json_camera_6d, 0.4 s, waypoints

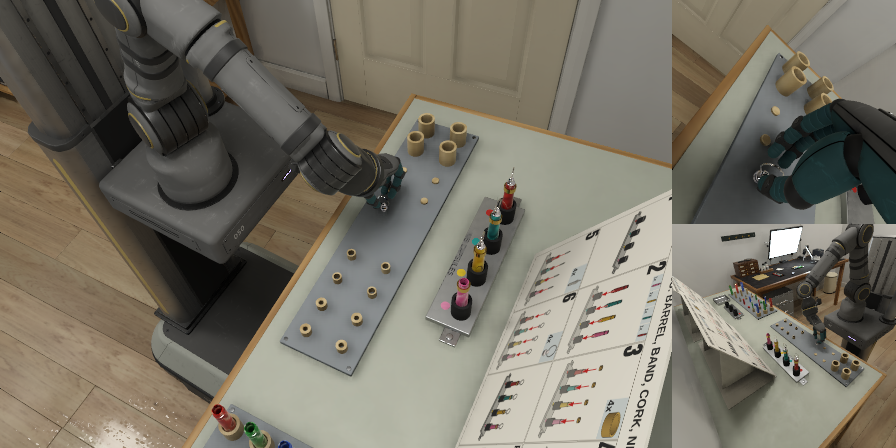R 73 -43 948, 11 58 81, 65 -66 39, 16, tips 13 25 104, 20 54 105, 6 54 105. Base. Camera 1636, -12 -58 -80
{"arm": {"position": [0.073, -0.043, 0.948], "rotation": [-0.755, -0.479, 0.449, 0.647, -0.658, 0.385], "gripper": 0.016, "thumb": [0.013, 0.025, 0.104], "index": [0.020, 0.054, 0.105], "middle": [0.006, 0.054, 0.105]}, "base": [0.000, 0.000, 0.000]}

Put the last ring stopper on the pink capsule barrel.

{"arm": {"position": [0.074, -0.034, 0.960], "rotation": [-0.755, -0.477, 0.450, 0.646, -0.658, 0.386], "gripper": 0.007, "thumb": [0.013, 0.029, 0.104], "index": [0.020, 0.049, 0.105], "middle": [0.006, 0.049, 0.105]}, "base": [0.000, 0.000, 0.000]}
